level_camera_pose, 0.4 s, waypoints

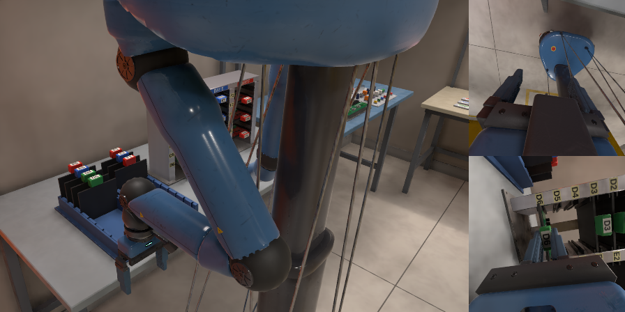R -110 714 1336, -93 -1 36, 1 -100 -1, 20. L -178 667 669, 0 100 0, 65 0 76, 94. Base. Camera 792, 2 45 89, 100 -5 0
R473678584407499536501400499020 L455667417500600500565500576094 B500500500

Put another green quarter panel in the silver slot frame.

R466678590407499536501400500035
